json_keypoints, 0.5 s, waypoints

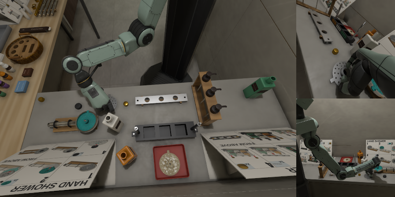R 605 -64 806, 0 0 -100, 33 94 0, 17, tips 23 30 129, 24 81 131, 8 52 78, -14 50 71. Base. Camera 676 273 1468, -30 -24 -92, -57 82 -3
{"arm": {"points": [605.2, -63.9, 925.6, 599.0, -81.7, 805.6, 611.4, -46.7, 805.5], "thumb": [22.5, 30.4, 128.8], "index": [23.7, 80.9, 130.7], "middle": [8.3, 52.2, 78.5], "ring": [-13.5, 49.8, 70.6]}, "base": [0.0, 0.0, 0.000]}

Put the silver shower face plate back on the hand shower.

{"arm": {"points": [638.6, -65.6, 994.3, 634.5, -76.6, 874.4, 641.8, -55.5, 874.2], "thumb": [23.3, 40.5, 125.4], "index": [25.0, 70.0, 126.8], "middle": [8.3, 53.2, 76.5], "ring": [-13.5, 50.7, 68.2]}, "base": [-0.1, 0.0, 0.000]}
